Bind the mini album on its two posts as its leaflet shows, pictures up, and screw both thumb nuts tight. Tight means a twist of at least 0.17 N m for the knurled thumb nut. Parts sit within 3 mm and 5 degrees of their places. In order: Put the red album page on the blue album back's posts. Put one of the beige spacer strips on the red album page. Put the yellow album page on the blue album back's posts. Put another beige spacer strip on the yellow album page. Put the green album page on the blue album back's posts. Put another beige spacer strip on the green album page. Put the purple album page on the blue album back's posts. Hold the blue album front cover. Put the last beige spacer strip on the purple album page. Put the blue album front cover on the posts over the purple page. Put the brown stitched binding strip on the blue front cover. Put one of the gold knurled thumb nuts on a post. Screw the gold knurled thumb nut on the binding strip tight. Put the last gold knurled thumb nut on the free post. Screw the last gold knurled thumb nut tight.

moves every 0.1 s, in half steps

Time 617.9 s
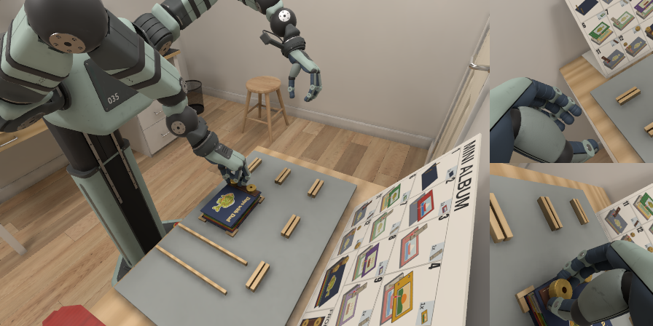C539 R484622381499600501596501471017t513524605i521554605m506554605r491536547e441518351 L530588423477591465417500556030t513482604i518439605m503439605r489439602e481524509

R499502498498596501500
R498500496497596499500
R498502496497588499500
R496502497497572499500
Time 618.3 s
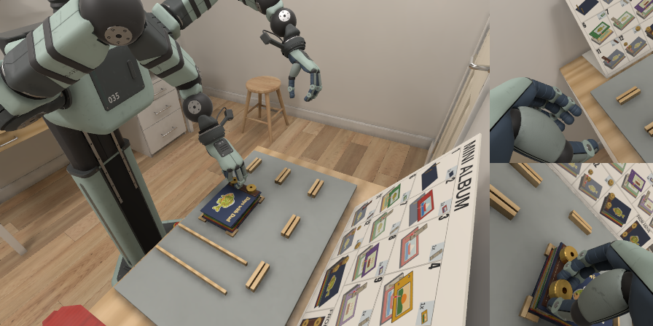C539 R484622381500600500559501419017t512524605i521553605m506554605r491536547e447522370 L530588423477591464417500556030t513482604i518439605m503439605r489439602e481524509

R498502496499550498500i498494498m500495499r500501500
R498502496500528500500t502509498i499497499m500497499
Rt500501500i500499500m500499500r500499500
Rt500499500i501500500m500501500r500499500
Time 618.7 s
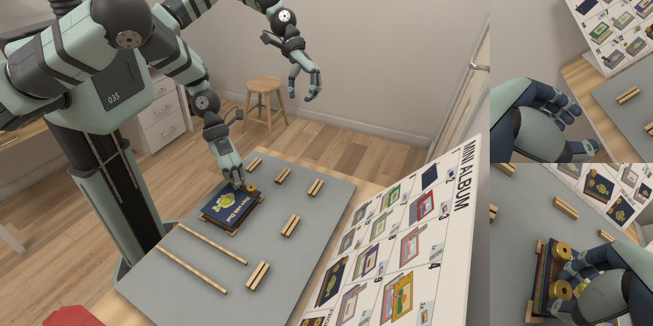C539 R484622381500600500543500410019t512522605i520554605m506554605r491536547e448524374 L530588423477591465417500556030t513482604i518439605m503439605r489439602e481524509

Ri500501500
R496502497t501500500i500502500m500502500
Ri500502500
Rt500497500i500505500m500505500
Rt500494499i500506500m500506500r500499504
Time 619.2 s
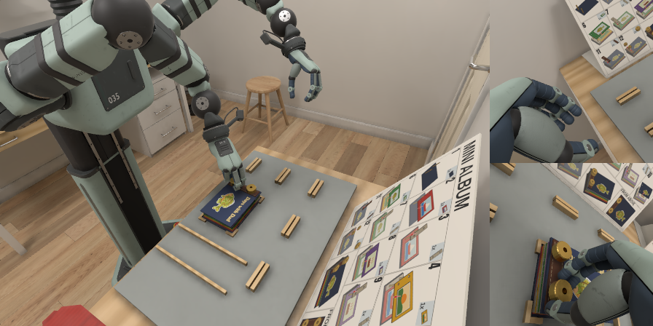C539 R484622380500600500543500410024t512520605i521556605m506557605r491535547e448524374 L530588423477591465417500556030t513482604i518439605m503439605r489439602e481524509

R497500499r501498505
Rt500498499i499503500r501498505
Rr500500505
Rt500501500
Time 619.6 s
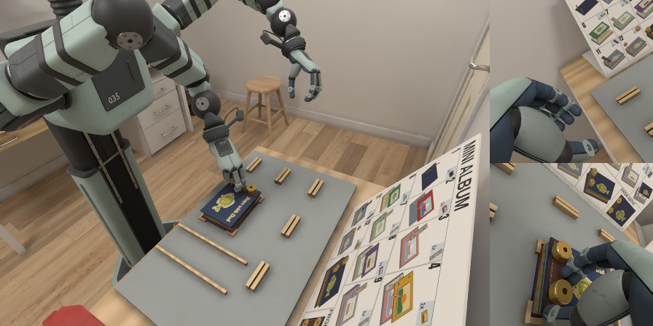C539 R484622380500600500543500410033t512516604i520562605m506562605r492533553e448524374 L530588423477591465417500556030t513482604i518439605m503439605r489439602e481524509

R497498499500492500500
R498498501500474500500r500500501
R499498498500450500500
R499500498500420500500
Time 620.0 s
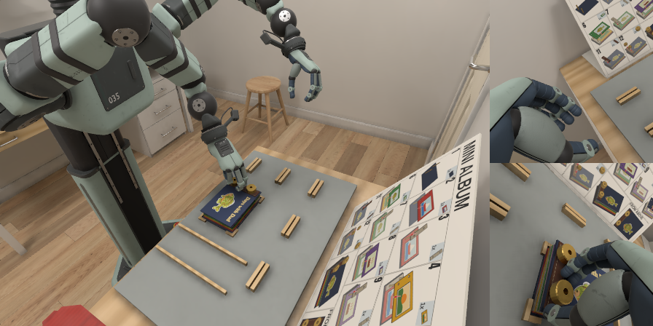C539 R484622381499600500559500420033t512516604i520562605m506562605r491534555e447522372 L530588423477591465417500556030t513482604i518439605m503439605r489439602e481524509

R497498499502400499500
R497498499502398499500e468470413
R499498503502402499500e463466429
R501500502502406499500m500504501e463472438
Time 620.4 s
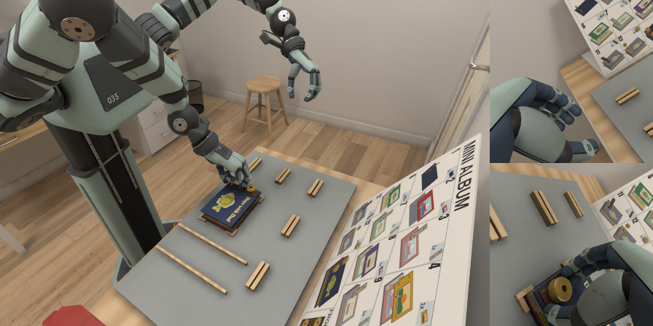C539 R484622380499600500598501479031t512516604i520562605m505559604r491534555e441515357 L530588422477591465417501556030t513482604i518439605m503439605r489439602e481524509

R502500504502410499500
R499498503502408499500
R497498499503404501500
R496498497503398501500m500499500
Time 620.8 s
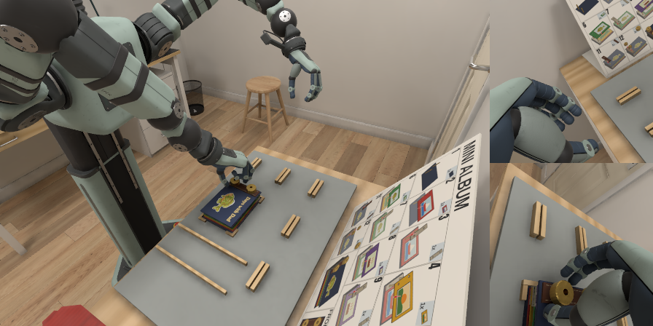C539 R484622381499600499590501544033t512516604i520562605m505563605r491534555e434516341 L530588423477591465417500556030t513482604i518439605m503439605r489439602e481524509

R497498499502390499500
R498498501502386499500
R498498501500386500500
R496500500500386500500
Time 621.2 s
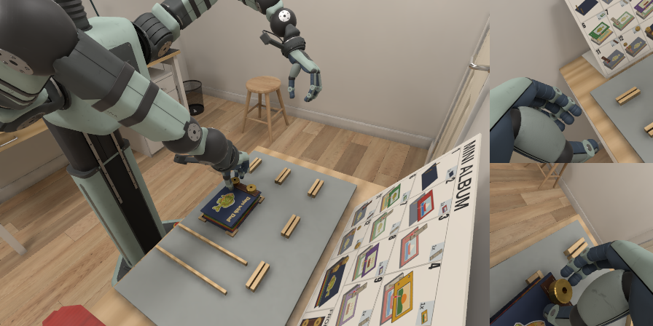C539 R484622381500600500530500595033t512516604i520562605m505562605r491534555e436521339 L530588423477591465417500556030t513482604i518439605m503439605r489439602e481524509

R496500500501388502500
R493500499501386502500
R495500498500386500500
R495500498500388500500
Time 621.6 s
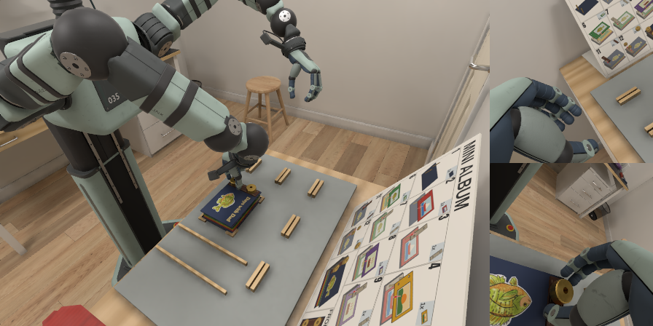C539 R484622381500600500450500587033t512516604i520562605m505562605r491534555e446528352 L530588423477591465417500556030t513482604i518439605m503439605r489439602e481524509

R496498500500390500500
R496498500500400500500
R496498500498426501500
R495498498498452501500t500502500i500498500m500497500
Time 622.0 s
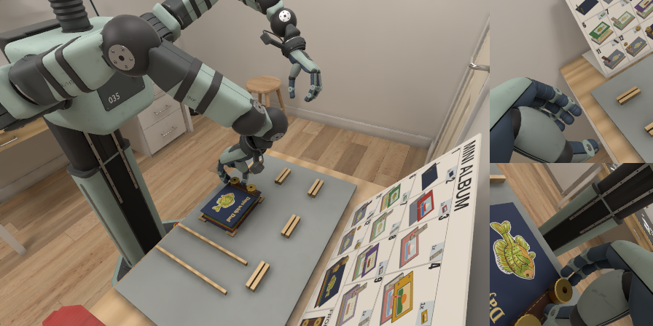C539 R484622381500600500406500534033t512516604i520562605m505562605r491534555e451533368 L530588423477591465417500556030t513482604i518439605m503439605r489439602e481524509

R496498497500478500500t500504500i500496500m500495500
Rt500504500m500495500
R496500497t500504500i500496500m500495500
Rt500503500i500496500m500495500
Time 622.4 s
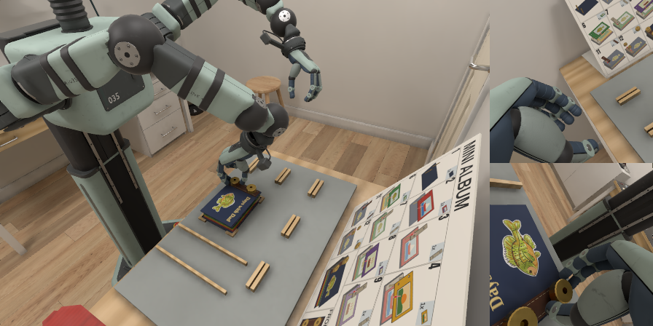C539 R484622381500600500403500524024t513520604i520558605m505556605r491534555e452534370 L530588423477591465417500556030t513482604i518439605m503439605r489439602e481524509

Rt500503500i500496500m500495500
Rt500499500i500496500m501500500
Ri500496500
Rt500504500i500499500m500497499
Rt501510498i499497499m499494498r500500498
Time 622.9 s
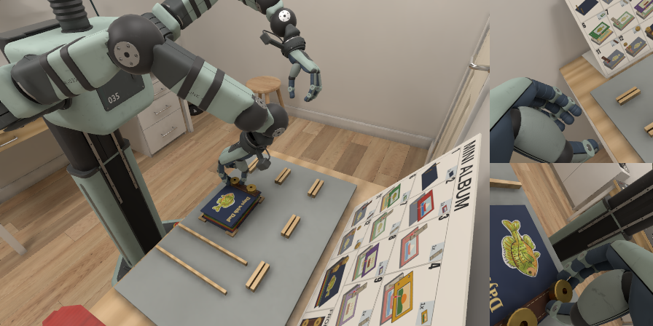C539 R484622381500600500403500525020t512521605i520554605m506554605r491534555e452534370 L530588423477591465417500556030t513482604i518439605m503439605r489439602e481524509

hold
Rt501509498i499496499m500494498r500500498
Rr500500498
Rt501509498r500500498
Rr500500498
R497498499500504500500
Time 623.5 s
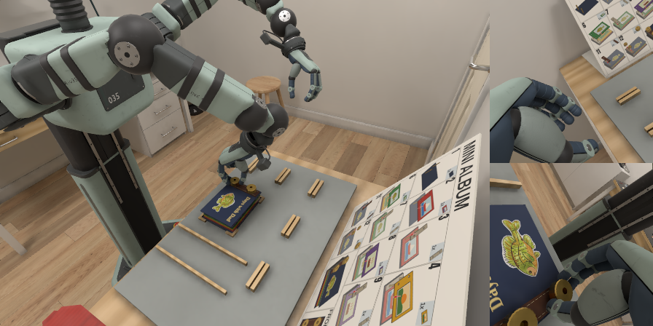C539 R484622381500600500403500525019t513522604i519554605m506553605r491534551e452534370 L530588423477591465417500556030t513482604i518439605m503439605r489439602e481524509

R497498499500514500500t501510498r500500498
R496498500500528500500i500495498r500500498
R495498498500550500500t501510497r500501498
R495498498500572500500t501511497r500501498
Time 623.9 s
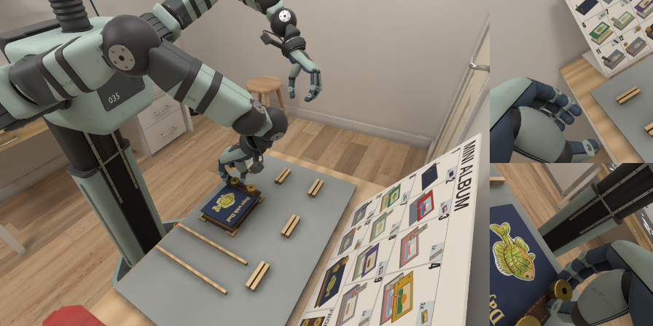C539 R484622381499600500411500545019t512522604i520553605m506553605r491534549e451533365 L530588423477591465417500556030t513482604i518439605m503439605r489439602e481524509

R495498498500586500500
R497498499499596498500m499494497r500501499
R497498499499600498500t502513497m499493497r500501499e464472422
R498498501500600500500i499495499
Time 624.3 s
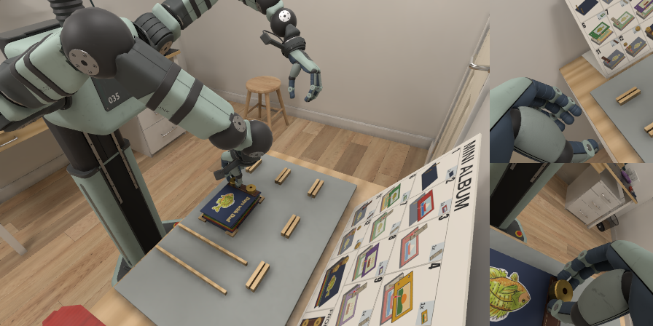C539 R484622381500600499458500591018t512522604i520553605m505553605r491536547e445527350 L530588423477591465417500556030t513482604i518439605m503439605r489439602e481524509

R497498499502598499500
R497498499500600500500
R497498499500598500500
R497498499499600498500
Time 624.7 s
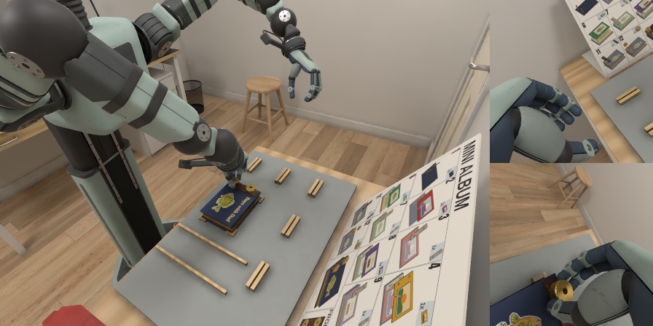C539 R484622381499600500529500596018t512522604i520553605m505553605r491536547e436521339 L530588423477591465417500556030t513482604i518439605m503439605r489439602e481524509

R497498499499600498500
R497496499499600498500
R497496499500600500500
R497498499500598500500
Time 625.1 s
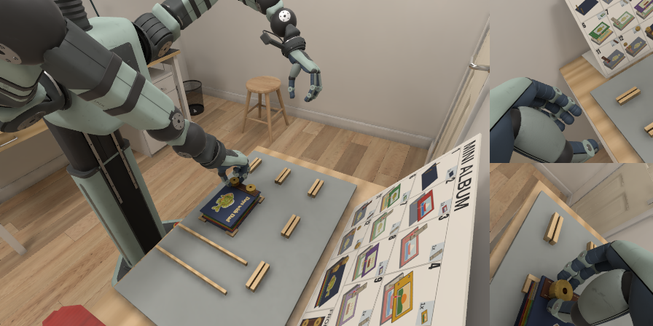C539 R484622381499600500586501552018t512523604i520554605m505553605r491536547e433516339 L530588423477591465417500556030t513482604i518439605m503439605r489439602e481524509

R500500500498594501500e525492555
R498500501497590499500e534516541
R497498499499590498500e542528549
R497498499499588498500
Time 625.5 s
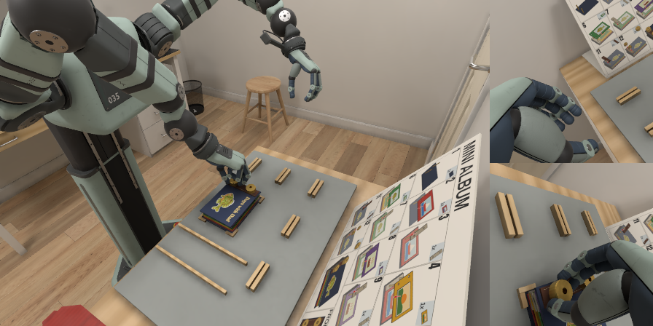C539 R484622381500600501599501487018t512523604i520554605m505553605r491536547e439517349 L530588423477591465417500556030t513482604i518439605m503439605r489439602e481524509

R497500499498592501500
R498498501498596501500t501511497
R497498499497592499500t501508498i499496499m500495498
R497500499499584498500t501510498m500494498
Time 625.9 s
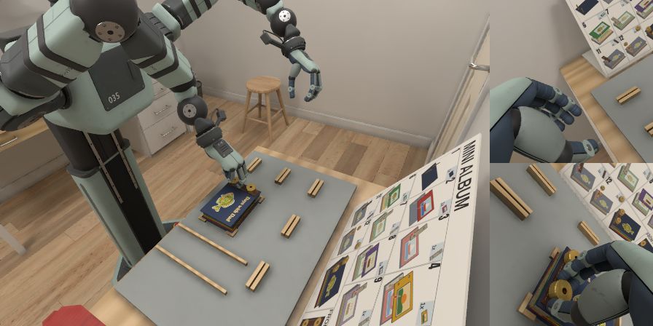C539 R484622381500600500570500429018t512522604i520554605m505553605r491536547e446520369 L530588423477591465417500556030t513482604i518439605m503439605r489439602e481524509

R496500497500562500500t501511497i499495498
R497500499500540500500t501509498i499496499m500495498
R497500499500520500500t500504499i500498499m500498499
Rt500499500i500501500m500501500
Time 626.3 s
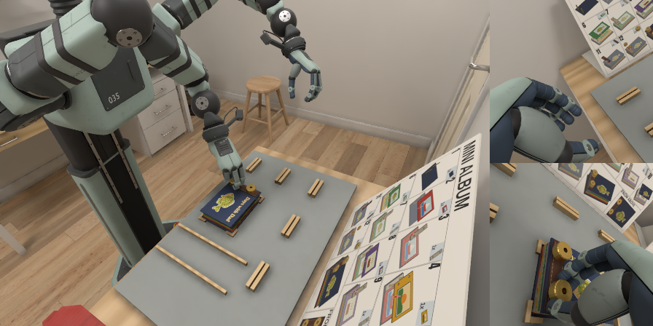C539 R484622381500600500544500410019t512522604i520554605m505553605r491536547e448524375 L530588423477591465417500556030t513482604i518439605m503439605r489439602e481524509

hold
Rt500499500i500501500m500501500
Rt500499500i500501500
Rt500498500i500503500m500502500
Rt500495500i500506500m500507500r500499502
Rt501496500r500499504
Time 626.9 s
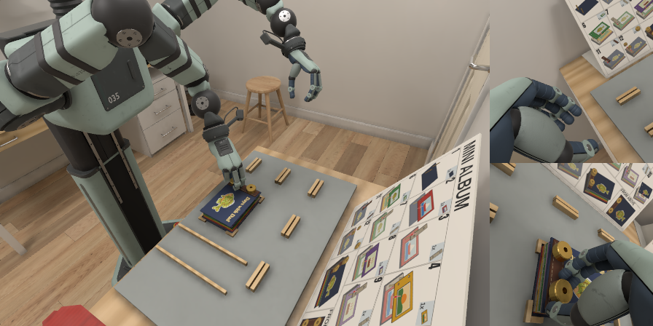C539 R484622381500600500543500410026t512519604i520558605m505557606r491536547e448524375 L530588423477591465417500556030t513482604i518439605m503439605r489439602e481524509

Rr500499504
Rr500499505
Ri500501500r500499504
Rr500499503
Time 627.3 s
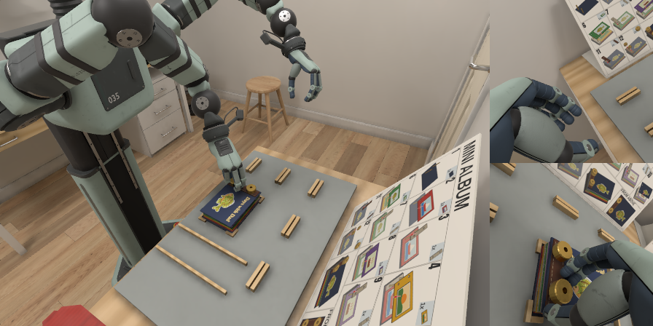C539 R484622381500600500543500410033t513516604i520562605m505562606r491534553e448524375 L530588423477591465417500556030t513482604i518439605m503439605r489439602e481524509

R497498499500486500500r500500502
R497498499500466500500
R499498498500436500500
R499498498500408500500
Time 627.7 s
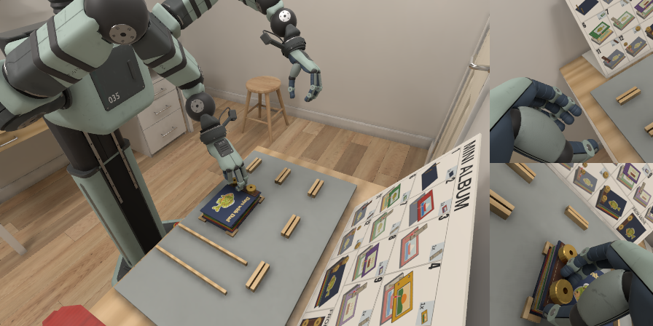C539 R484622381499600500565500424033t513516604i520562605m505562606r491534555e447521371 L530588423477591465417500556030t513482604i518439605m503439605r489439602e481524509

R497498499502398499500
R497500499502400499500e466470417
R500500500502404499500m501502500e462466436
R501498502502408499500e463478434
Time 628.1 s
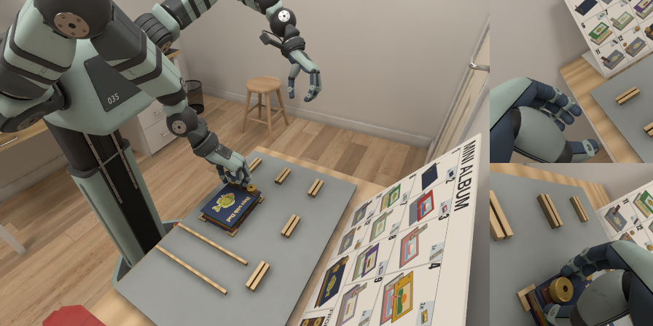C539 R484622381499600500599501485033t513516604i520562605m505560605r491534555e440514357 L530588422477591465417500556030t513482604i518439605m503439605r489439602e481524509

R499498503502410499500
R497498499502406499500
R498498496502402499500
R496498497503394501500
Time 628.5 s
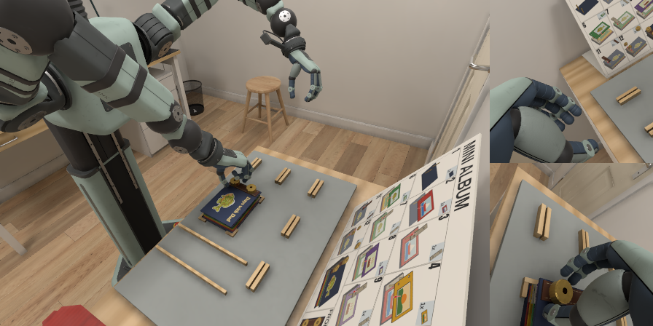C539 R484622381500600499586500551034t513516604i520562605m506562605r491534555e434516340 L530588423477591465417500556030t513482604i518439605m503439605r489439602e481524509

R496498502501390502500
R496498502500386500500
R498500501502384499500
R497500499502388499500
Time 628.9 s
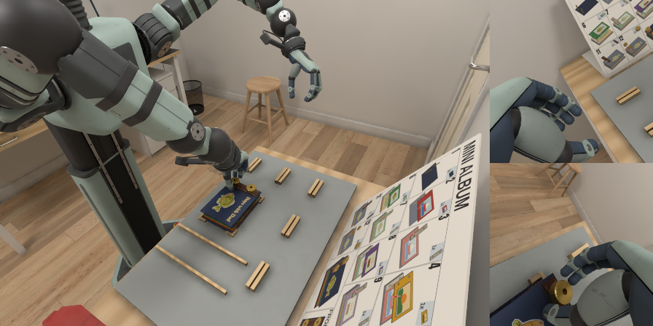C539 R484622381500600500522500598034t513516604i520562605m506563605r491534555e437521340 L530588423477591465417500556030t513482604i518439605m503439605r489439602e481524509

R495500498500390500500
R495498498500388500500
R495500498498386501500
R495500498498386501500
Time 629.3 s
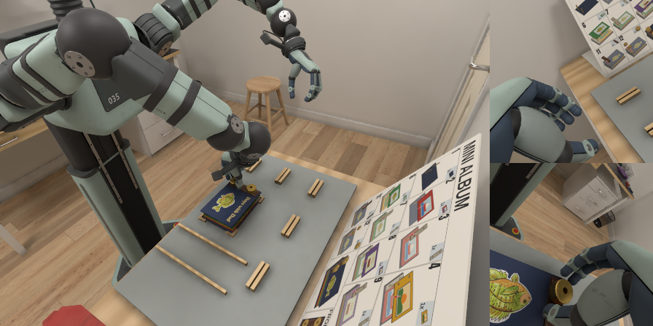C539 R484622381501600500444500583034t513516604i520562605m506563605r491534555e447528353 L530588423477591465417500556030t513482604i518439605m503439605r489439602e481524509

R496498500501390502500
R496498500501408502500
R495500498500436500500t500501500m500499500
R496500497500464500500t500504500i500496500m500496500
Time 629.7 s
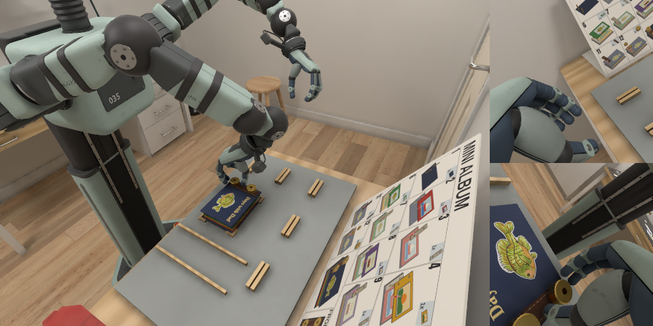C539 R484622381500600500405500530033t513516604i520562605m506562605r491534555e451533368 L530588423477591465417500556030t513482604i518439605m503439605r489439602e481524509

Rt500505500m500495500
Rt500505500i500496500m500495500
Rt500504500i500496500m500495500
Rt500504500i500496500m500495500
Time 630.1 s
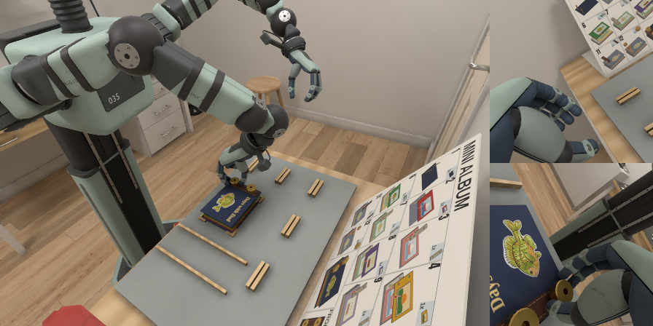C539 R484622381499600500403499525023t513521605i520557605m506556605r491534555e452534370 L530588423477591465417500556030t513482604i518439605m503439605r489439602e481524509

R496498500t500499500i500496500m500495500
Ri500496500m500500499
Ri500496500m500500499
Ri500495500
Rt500505499i499499499m500498499
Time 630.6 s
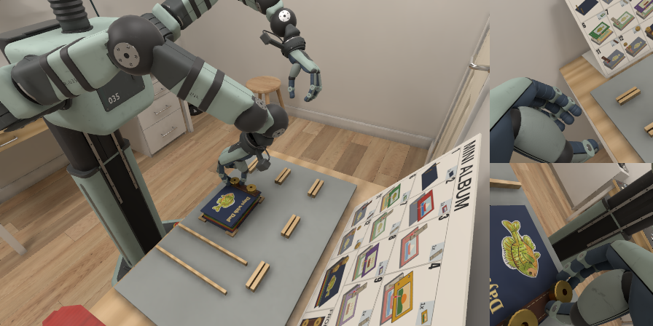C539 R484622381499600500403499525021t513520605i521552606m506555605r491534555e452534370 L530588423477591465417500556030t513482604i518439605m503439605r489439602e481524509

Rt500510498i499497499m500496499r500500498
Rt500508499i499498499
Rt500508498i499496499m499496499r500500497
Rt501509498i499495498m499495498
Rr500500498
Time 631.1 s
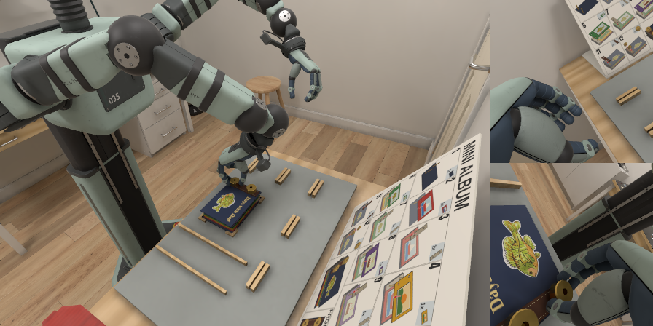C539 R484622381499600500403499525019t513522604i520553605m505554605r491534552e452534370 L530588423477591465417500556030t513482604i518439605m503439605r489439602e481524509

R497498499500506500500r500500498
R497498499500516500500t500509498r500500498
R497498499499538498500r500500498
R497498499499560498500
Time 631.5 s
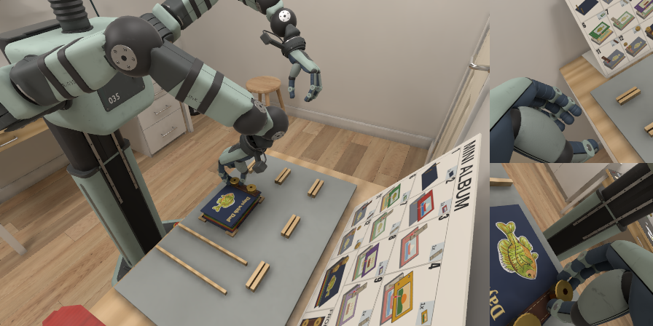C539 R484622381500600500408500538018t512522604i520553605m505554605r491534550e451533366 L530588423477591465417500556030t513482604i518439605m503439605r489439602e481524509

R497498499500580500500r500501498
R497498499500592500500
R498498501500598500500e468474422
R498496501500600500500t502510498i499495499m500495499r500501499
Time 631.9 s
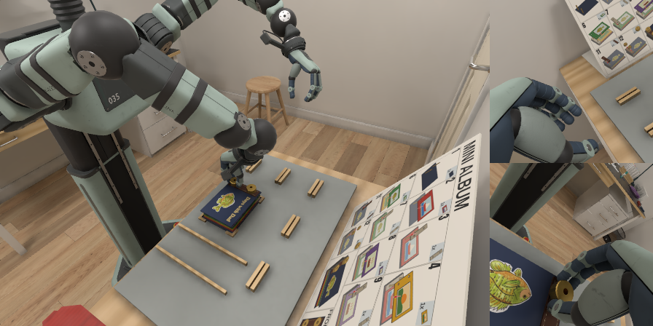C539 R484622381499600500448500586018t511522604i520553605m505554605r491535548e446528352 L530588423477591465417500556030t513482604i518439605m503439605r489439602e481524509

R500496500500600500500t502509498r500501499
R500496500499598498500
R500498500499598498500m500495498
R500498500499598498500
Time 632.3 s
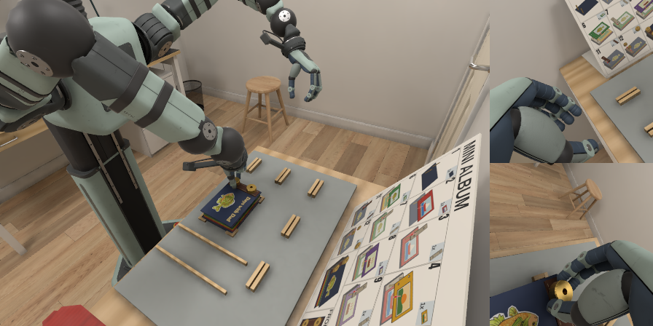C539 R484622381499600499518501598018t512522604i520553605m505554605r491536547e438522341 L530588423477591465417500556030t513482604i518439605m503439605r489439602e481524509

R499498498501602497500
R499498498499600498500t502511497m500494498
R499498498500600500500t502512497i499494498
R499498498500598500500t502513496i499493498m500493497e506482530
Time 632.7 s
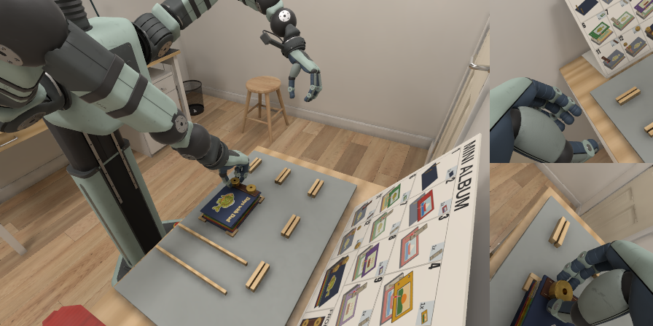C539 R484622381499600500579501561018t512522604i520553605m505553605r491536547e433517339 L530588423477591465417500556030t513482604i518439605m503439605r489439602e481524509

R497498499499598498500
R497498499499596498500e527500551
R497500499499592498500e536524538
R499498498500592500500e543528559
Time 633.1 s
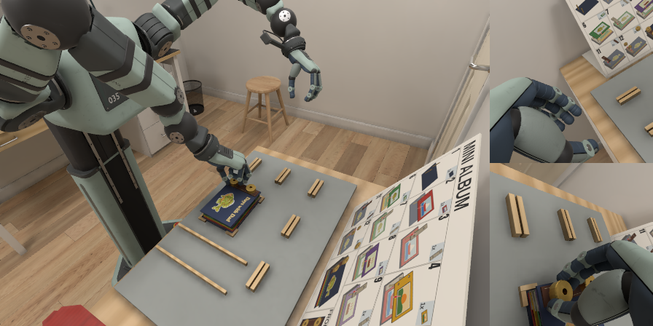C539 R484622381499600500600500497017t512523604i520552605m505553605r491536547e438516348 L530588423477591465417500556030t513482604i518439605m503439605r489439602e481524509

R499498498500594500500
R497498499498598501500
R496498502497598499500t502511497i499494498m500494498
R496498500499588498500t502512497
